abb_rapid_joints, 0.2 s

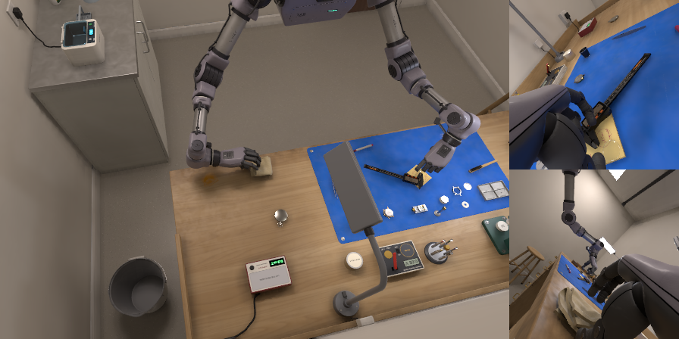R joints 16 37 65 115 -93 -103, 455 -327 38, 20 65 -73, 4 74 67, 44, tips 15 17 124, 23 76 125, 5 76 125, -13 76 121, -34 77 109. L joints 37 17 63 48 -83 -61, 615 330 40, 1 -2 -100, -58 82 -2, 23, tips 15 -20 108, 23 -72 109, 5 -44 74, -11 -40 66, -27 -38 59. Torso joints 520. Base. Camera 1087 -490 1178, -46 13 -88, 23 97 2
T_ROB_R: MoveAbsJ [15.6,36.8,65.1,114.7,-93.0,-102.6], vmax, fine, tool0;
T_ROB_R: g_MoveTo 44.0;
T_ROB_R: Set_thumb [14.7,17.4,124.4];
T_ROB_R: Set_index [23.1,76.3,125.3];
T_ROB_R: Set_middle [5.0,76.5,125.2];
T_ROB_R: Set_ring [-13.4,76.4,121.5];
T_ROB_R: Set_little [-34.3,76.9,108.9];
T_ROB_L: MoveAbsJ [36.8,17.4,63.5,47.6,-82.8,-61.4], vmax, fine, tool0;
T_ROB_L: g_MoveTo 22.7;
T_ROB_L: Set_thumb [15.3,-20.1,108.4];
T_ROB_L: Set_index [23.2,-72.1,109.4];
T_ROB_L: Set_middle [5.0,-43.6,73.8];
T_ROB_L: Set_ring [-11.3,-39.9,66.1];
T_ROB_L: Set_little [-27.1,-37.9,58.9];
Set_torso [520.1];
Set_base [0.0,0.0,0.0];

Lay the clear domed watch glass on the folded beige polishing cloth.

T_ROB_R: MoveAbsJ [14.6,36.8,67.1,115.0,-92.0,-101.8], vmax, fine, tool0;
T_ROB_R: g_MoveTo 43.7;
T_ROB_R: Set_thumb [14.8,17.7,124.4];
T_ROB_R: Set_index [23.4,76.3,125.2];
T_ROB_R: Set_ring [-13.5,76.1,121.4];
T_ROB_R: Set_little [-34.7,77.0,108.9];
T_ROB_L: g_MoveTo 22.4;
T_ROB_L: Set_thumb [15.3,-19.9,108.4];
T_ROB_L: Set_index [23.4,-72.1,109.3];
T_ROB_L: Set_middle [5.0,-43.1,73.4];
T_ROB_L: Set_ring [-11.5,-40.2,65.6];
T_ROB_L: Set_little [-27.5,-38.0,58.4];
Set_base [0.0,0.1,0.0];
